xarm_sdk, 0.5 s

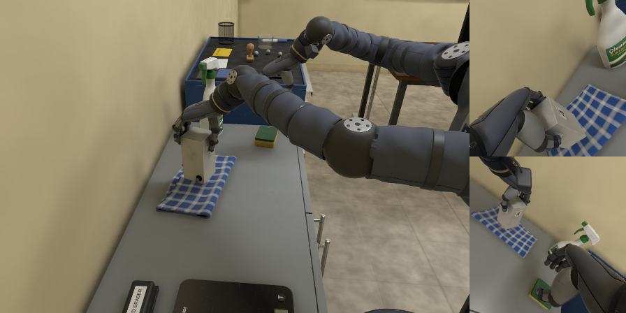R 501 -344 191, 0 0 -100, 100 -7 0, 45, tips 15 17 124, 21 77 125, 4 77 125, -13 77 122, -28 79 110. L 692 -161 144, 12 1 -99, -92 38 -11, 59, tips 15 -9 124, 21 -82 125, 4 -83 125, -12 -83 122, -28 -83 109. Camera 540 643 607, 6 -85 -53, -100 -8 1
right.set_servo_cartesian([500.8, -343.9, 190.9, 179.8, 0.1, 85.9])
right.set_gripper_position(401)
right.move_thumb(15.1, 16.7, 124.1)
right.move_index(21.1, 76.8, 125.1)
right.move_middle(3.8, 77.2, 125.0)
right.move_ring(-12.6, 77.0, 121.7)
right.move_little(-28.0, 79.1, 109.5)
left.set_servo_cartesian([692.4, -160.8, 144.5, -173.7, 3.5, -112.4])
left.set_gripper_position(519)
left.move_thumb(14.9, -8.9, 124.4)
left.move_index(21.3, -82.4, 125.4)
left.move_middle(4.0, -82.7, 125.4)
left.move_ring(-12.3, -83.2, 121.6)
left.move_little(-27.5, -83.3, 109.2)

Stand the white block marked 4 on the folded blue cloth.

right.set_servo_cartesian([500.2, -343.4, 190.8, 179.8, 0.1, 85.9])
right.move_thumb(15.1, 17.0, 124.2)
right.move_index(21.1, 76.4, 125.1)
right.move_middle(3.8, 76.7, 125.0)
right.move_ring(-12.5, 77.1, 121.7)
right.move_little(-28.0, 79.3, 109.5)
left.set_servo_cartesian([700.8, -182.9, 112.4, -173.0, 3.6, -110.3])
left.set_gripper_position(391)
left.move_thumb(14.7, -31.0, 121.5)
left.move_index(21.1, -71.5, 124.5)
left.move_middle(4.1, -75.6, 124.5)
left.move_ring(-12.6, -80.1, 121.0)
